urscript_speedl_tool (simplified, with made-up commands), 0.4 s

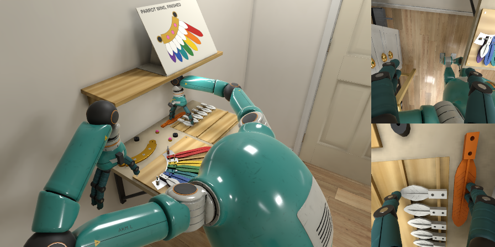R -34 748 1244, 8 99 -8, -79 11 60, 126, tips 0 -74 146, 12 73 147, -12 73 146. L -203 539 530, 0 100 0, 58 0 82, 126, tips 0 75 145, 12 -74 147, -12 -74 147. Base. Camera 774, -1 53 85, 100 2 0

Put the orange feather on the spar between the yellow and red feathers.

right: speedl(in_tool([0.001, 0.002, -0.029, 0.00, 0.00, 0.00]), a=5)
right: rq_move(0)
right: set_thumb([0.000, 0.000, 0.000])
right: set_index([0.000, 0.000, 0.000])
right: set_middle([0.000, 0.000, 0.000])
left: speedl(in_tool([0.000, 0.000, 0.000, 0.00, 0.00, 0.00]), a=5)
left: rq_move(0)
left: set_thumb([0.000, 0.000, 0.000])
left: set_index([0.000, 0.000, 0.000])
left: set_middle([0.000, 0.000, 0.000])
set_base([0.000, 0.000, 0.000])
